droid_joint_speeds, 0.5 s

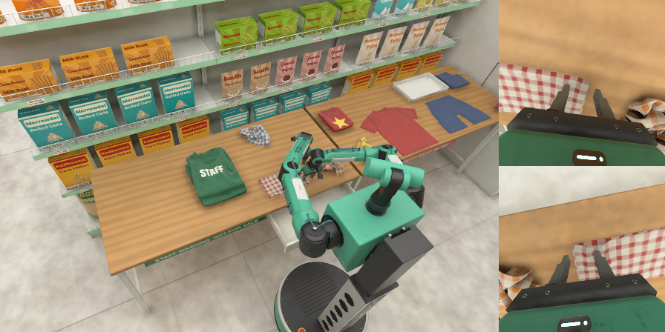R joints 64 34 -84 101 65 -82 67, 563 -118 839, 7 4 -100, 0 100 4, 48. L joints 78 -15 -104 34 95 -79 -131, 676 -128 840, -7 4 -100, -1 -100 -4, 48. Torso joints 670. Base. Camera -303 758 2359, 56 -30 -77, -43 -90 4

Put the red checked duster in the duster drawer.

[0.00, 0.01, 0.01, 0.01, 0.00, 0.00, 0.01, 0.56, 0.00, 0.00, 0.00, 0.00, 0.00, 0.00, 0.00, 0.56, 0.000, 0.000, 0.000, 0.000]
